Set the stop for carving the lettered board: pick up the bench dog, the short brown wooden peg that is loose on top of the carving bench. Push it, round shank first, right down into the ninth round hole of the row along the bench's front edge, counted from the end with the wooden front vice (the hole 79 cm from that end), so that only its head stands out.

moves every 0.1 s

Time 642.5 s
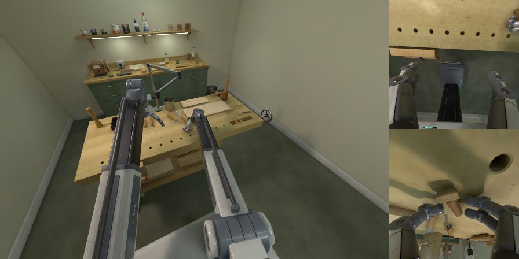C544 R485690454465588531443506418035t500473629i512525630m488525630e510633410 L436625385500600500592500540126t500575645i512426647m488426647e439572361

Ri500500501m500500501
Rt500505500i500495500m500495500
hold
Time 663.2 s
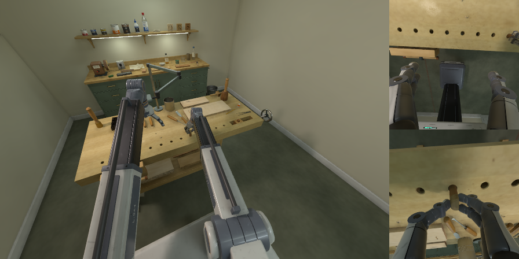C544 R492679434482594528408494461010t500487645i512514647m488515646e507620391 L436625385500600500592500540126t500575645i512426647m488426647e439572361

R499510500
R499511499t500523488i500478489m500479490
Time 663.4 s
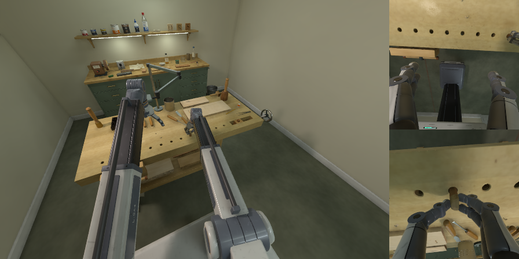C544 R492682434483595527408494461010t500487645i512514647m488515646e507622393 L436625385500600500592500540126t500575645i512426647m488426647e439572361

R499511499499500500500
R499510499494500497500
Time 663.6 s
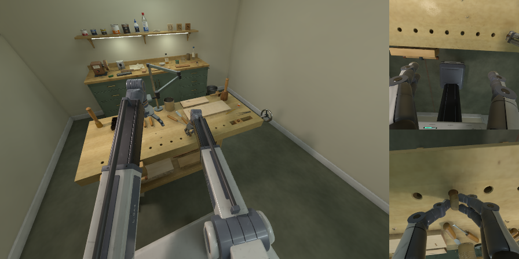C544 R492684434483595525408494461010t500487645i512513646m488515646e507624393 L436625385500600500592500540126t500575645i512426647m488426647e438572361

R499509500488500495500
R498508501484500494500
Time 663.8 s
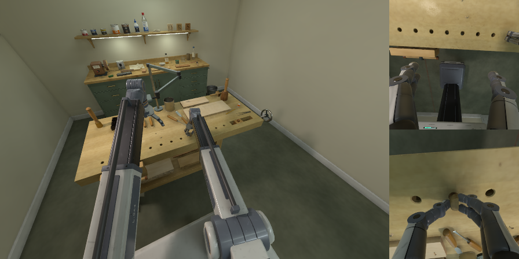C544 R491686434487598516408494461010t500486645i512513646m488514646e505625398 L436625385500600500592500540126t500575645i512426647m488426647e439572361

R499506501484500494500
R499503500490500495500i500479490m500481492
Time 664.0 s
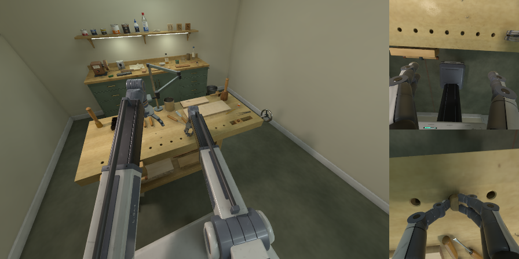C544 R491688434491599506408494462010t500486645i512513646m488514645e502625405 L436625385500600500592500540126t500575645i512426647m488426647e438572361

hold
hold
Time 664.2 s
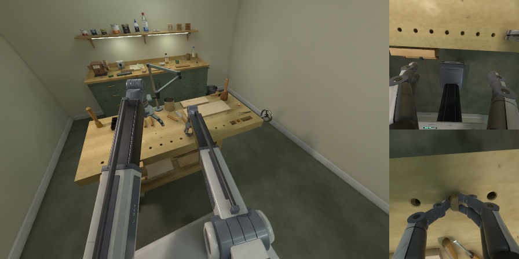C544 R491688434493600505408495462010t500486645i512513646m488514645e501625406 L436625385500600500592500540126t500575645i512426647m488426647e439572361

Rt500519492i500484493m500486495
Rt500506498i500494498m500495499
Rt500499500i500501500m500501500
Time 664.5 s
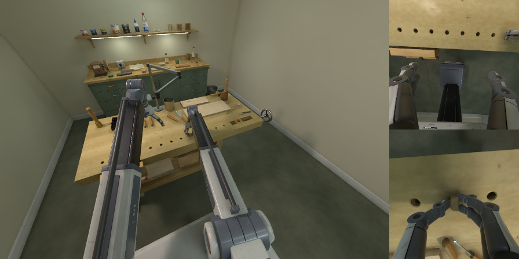C544 R491688434493600505408495462012t500485645i512514647m488514646e501625406 L436625385500600500592500540126t500575645i512426647m488426647e439572361

Rt500498500i500502500m500502500
R500499499t500498500i500503500m500503500
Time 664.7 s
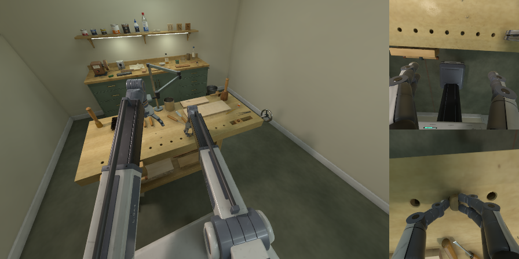C544 R491688434493600505408495462015t500483646i512515647m488515646e501625406 L436625385500600500592500540126t500575645i512426647m488426647e439572361

Rt500497500i500504500m500504500
Rt500492499i500509499m500508500
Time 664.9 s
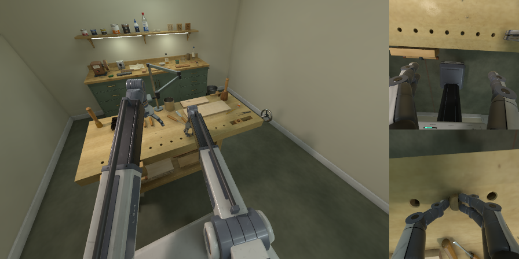C544 R491688434493600505408495462018t500482646i512517647m488518646e501625407 L436625385500600500592500540126t500575645i512426647m488426647e439572361

Rt500490500i500508500
Rt500493500
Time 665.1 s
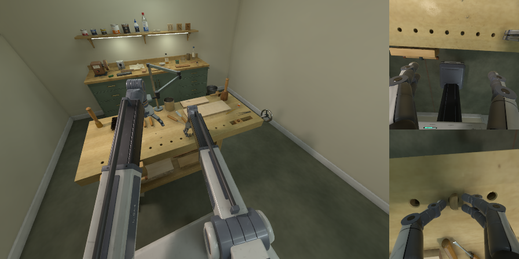C544 R491688434493600505408495462030t500475645i512523646m488522646e501625407 L436625385500600500592500540126t500575645i512426647m488426647e439572361

Rt500498500i500502500
Rt500498500i500503500m500503501
hold
R500497499t500497500i500504500m500504500
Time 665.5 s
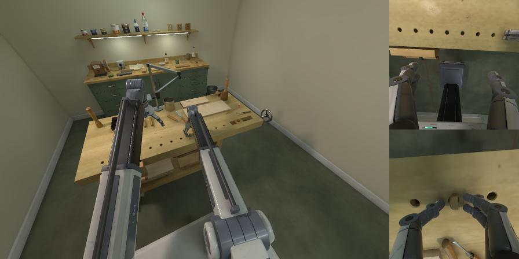C544 R491688434493600505408495462035t500473645i512525647m488525647e501625407 L436625385500600500592500540126t500575645i512426647m488426647e439572361

R500493499m500503500
R500487499t500496500i500504500m500504500
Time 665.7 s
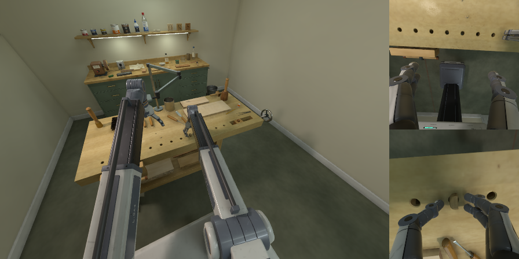C544 R491687434493600505408495462038t500472645i512527647m488527646e501625407 L436625385500600500592500540126t500575645i512426647m488426647e439572361

R501480498t500492500i500508500m500509500
R502474495t500496500i500504500m500504500
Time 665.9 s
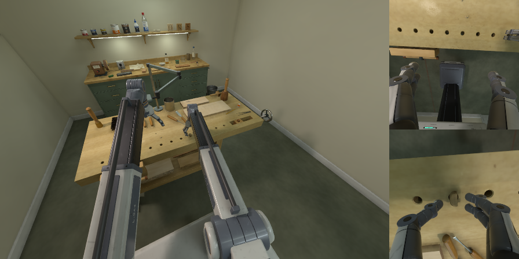C544 R491684434493600505408495462044t500469645i512530647m488529647e501622406 L436625385500600500592500540126t500575645i512426647m488426647e439572361

R505467491t500490500i500511500m500511500
R506464487t500496500i500504500m500504500
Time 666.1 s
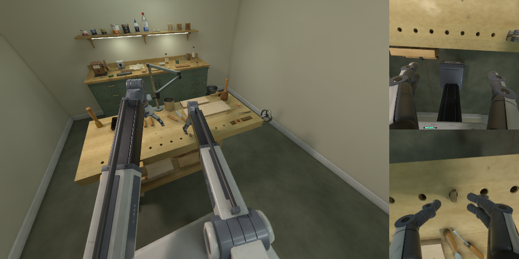C544 R492677432493600505408495462051t500466645i512533647m488533647e502616405 L436625385500600500592500540126t500575645i512426647m488426647e439572361

R507465483t500489500i500511500m500511500
R507470480t500497500i500503500m500503500
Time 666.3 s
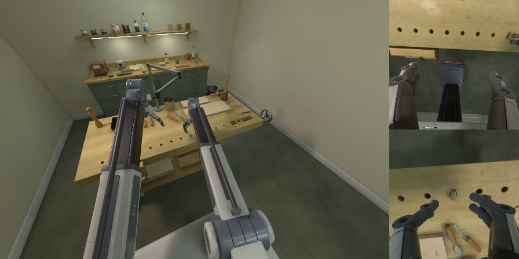C544 R494670429493600505408495462059t500461645i512538647m488538647e503610402 L436625385500600500592500540126t500575645i512426647m488426647e439572361

R507477480t500490500i500511500m500511500
R506483483t500484500i500516500m500516500
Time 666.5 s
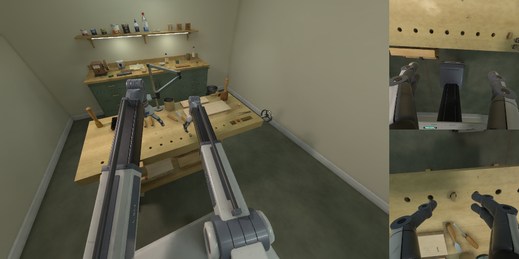C544 R495665425493600505408495462067t500457645i512541647m488541647e505606398 L436625385500600500592500540126t500575645i512426647m488426647e439572361

R504490490t500483500i500517500m500517500
hold
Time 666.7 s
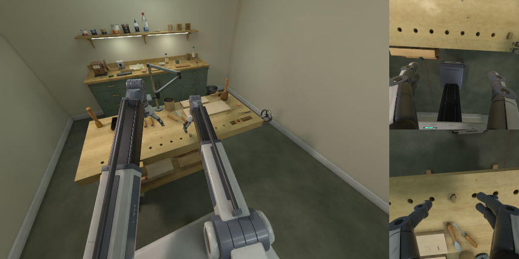C544 R496663423493600505408495462090t500446646i512553647m488553647e506604395 L436625385500600500592500540126t500575645i512426647m488426647e439572361

hold
hold
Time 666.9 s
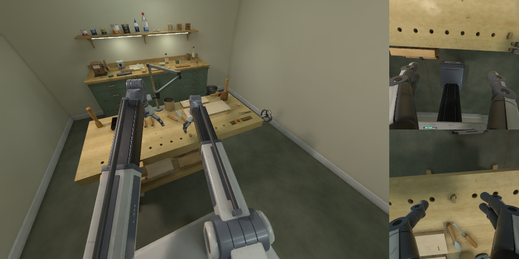C544 R496663423493600505408495462099t500441646i512558647m488557647e506604395 L436625385500600500592500540126t500575645i512426647m488426647e439572361

hold
hold
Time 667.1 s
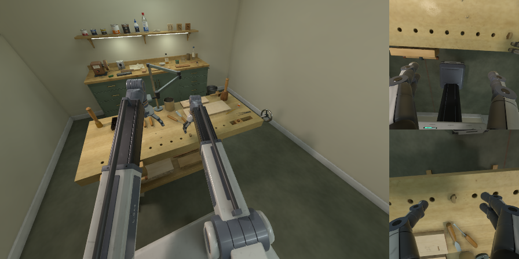C544 R496663423493600505408495462100t500441645i512558647m488558647e506604396 L436625385500600500592500540126t500575645i512426647m488426647e439572361

hold
hold
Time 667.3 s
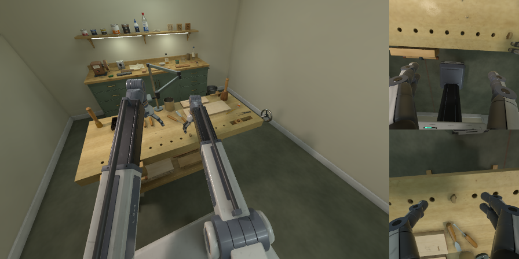C544 R496663423493600505408495462100t500441645i512558647m488558647e506604396 L436625385500600500592500540126t500575645i512426647m488426647e439572361

hold
hold
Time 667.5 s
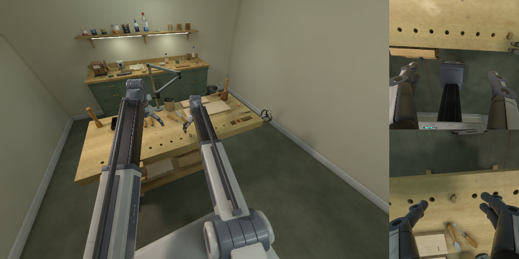C544 R496663423493600505408495462100t500441645i512558647m488558647e505604396 L436625385500600500592500540126t500575645i512426647m488426647e439572361

hold
hold
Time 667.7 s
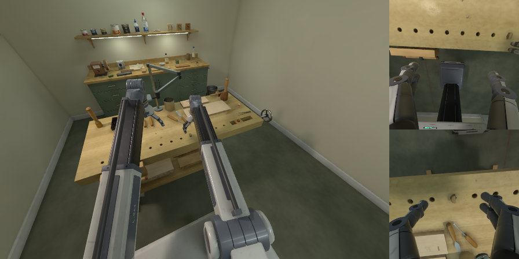C544 R496663423493600505408495462100t500441645i512558647m488558647e506604396 L436625385500600500592500540126t500575645i512426647m488426647e439572361

done
